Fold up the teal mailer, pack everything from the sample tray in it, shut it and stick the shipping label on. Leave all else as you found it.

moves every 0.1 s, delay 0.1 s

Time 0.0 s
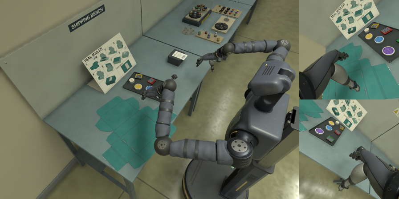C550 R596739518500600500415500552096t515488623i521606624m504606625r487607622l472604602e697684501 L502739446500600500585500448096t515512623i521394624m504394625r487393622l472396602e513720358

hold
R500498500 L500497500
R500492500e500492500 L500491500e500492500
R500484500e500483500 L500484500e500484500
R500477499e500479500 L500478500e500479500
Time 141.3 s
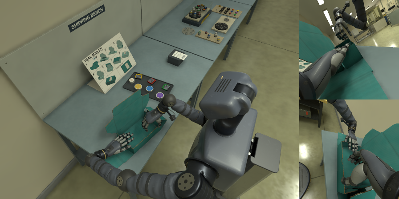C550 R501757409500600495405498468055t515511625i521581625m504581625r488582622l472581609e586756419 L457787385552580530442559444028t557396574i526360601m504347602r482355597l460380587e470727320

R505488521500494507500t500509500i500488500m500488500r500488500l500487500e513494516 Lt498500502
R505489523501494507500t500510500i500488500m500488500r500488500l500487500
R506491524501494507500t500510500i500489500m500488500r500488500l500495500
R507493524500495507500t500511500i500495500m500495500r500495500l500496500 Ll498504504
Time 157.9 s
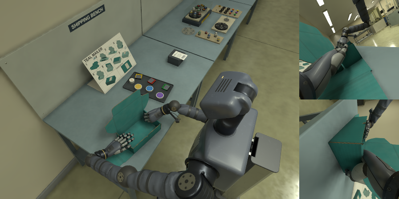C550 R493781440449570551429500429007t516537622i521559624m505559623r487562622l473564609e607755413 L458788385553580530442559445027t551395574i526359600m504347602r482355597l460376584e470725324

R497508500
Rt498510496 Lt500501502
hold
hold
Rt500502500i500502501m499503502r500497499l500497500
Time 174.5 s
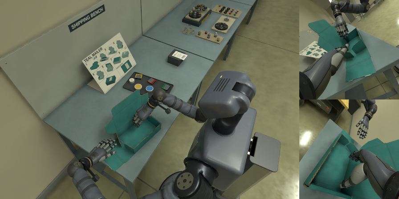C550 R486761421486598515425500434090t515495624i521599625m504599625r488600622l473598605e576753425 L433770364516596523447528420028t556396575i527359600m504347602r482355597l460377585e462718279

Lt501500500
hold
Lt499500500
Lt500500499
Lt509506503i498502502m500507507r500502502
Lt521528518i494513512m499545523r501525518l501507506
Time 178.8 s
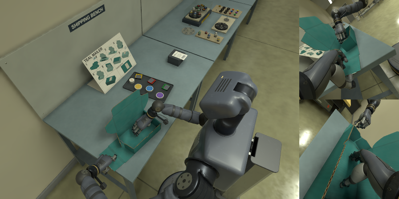C550 R484784418485598515425499434085t513497625i520599625m504595625r488600622l473598605e582756418 L440783359516596523447528420027t516483606i516423608m506457574r490460566l478461560e467723275

Rt502506501i501496501m500502500 L499505502
Rt502504500i501497500m500503500 L499512502
Rt502502500i501498500 L500514502
Rt502501500m500502500 L500511503
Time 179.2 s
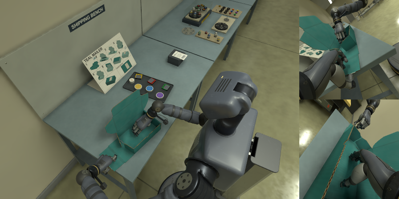C550 R483784417485598515425499434086t513497625i520599625m504597625r488600622l473598605e582756418 L440787359516596523447528420027t516483606i516423608m506457574r490460566l478461560e468725277

Ri501499501 L501507504
R501510502t502501501 L503504505
Ri501500501 L504502506
Rt502500500i501500500 L504501506
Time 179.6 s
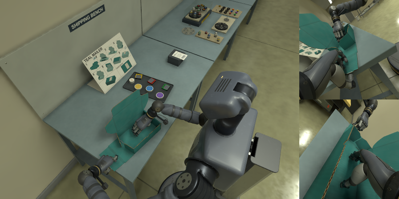C550 R483784417485598515425499434087t513496625i520598626m504598625r488600622l473598605e582756418 L441789361516596523447528420027t516483606i516423608m506457574r490460566l478461560e468726278

Rm500501500 L503501505
Rt502502500i501499500m499500500
Ri501500500m499500500 L501499504
Rt502501501m501500500 L501496504e497496498
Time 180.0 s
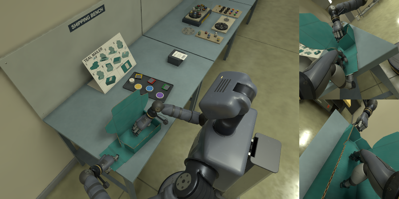C550 R483784417485598515425498434088t513496624i520598626m504599625r488600622l473598605e582756418 L442789361516596523447528420029t515484607i516423608m506457574r490460566l478461560e468726278

Rm501500500 L502493504t501498500
L503492504t501497499
Rt502500500i501501500 L503489506
Rt502502500i501500500 L502486505t501498499
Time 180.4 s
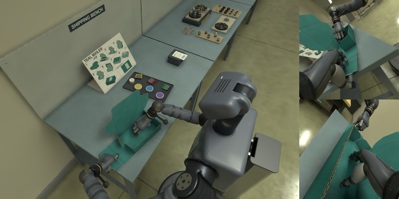C550 R483784417485598515425498434087t513496625i520598625m504599625r488600622l473598605e582756418 L443786362516596523447528420027t516482606i516423608m506457574r490460566l478461560e467724276

Rt502503500i501499500m500499500 L502485505
Rt502502500 L503484507
Rt502501500 L505484509
Ri501499501m500501500 L508484511t500501500
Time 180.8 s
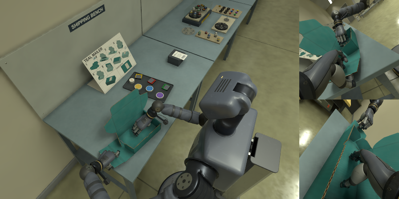C550 R483784417485598515425499434087t513496624i520598625m504598625r488600622l473598605e582756418 L445779364516596523447528420026t517481606i516423608m506457574r490460566l478461560e466722275

Rt502500501i501500501 L507488509
L503495505
Rt502500500
Rt502501500i501499500
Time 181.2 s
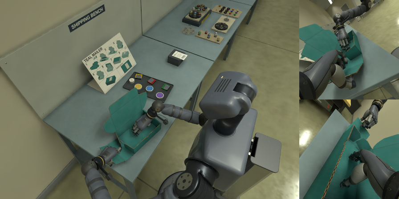C550 R483784417485598515425498434087t513497625i520598626m504599625r488600622l473598605e582756418 L447774367516596523447528420027t517483606i516423608m506457574r490460566l478461560e466722274

Rt502506501i501497500m500498500 Lt499500500
Rt502510501i501495500m500497500 L500495507
Rt502508501i501496501m500498500 L501484518
Rt502505501i501497501m499500500 L503478525
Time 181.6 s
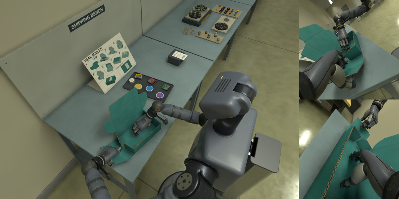C550 R483784417485598515425499434086t513496625i520598625m504597625r488600622l473598605e582756418 L448773368516596523447528420028t516483607i516423608m506457574r490460566l478461560e465721276

Rt502503501i501498501m500501500 L505480525
Rt502502500i501499500m500502500 L506483523e493493511
Rt502501500 L507484521
Rt502500500 L508486522
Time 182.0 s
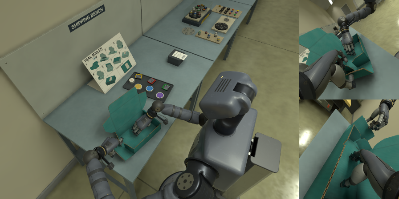C550 R483784417485598515425499434087t513496624i520598625m504598625r488600622l473598605e582756418 L450764378516596523447528420028t516483607i516423608m506457574r490460566l478461560e462719281

Ri501500500 L510490522t500498499
L511493522
Rt502500500 L510494522t501500500
L514495526t500501501
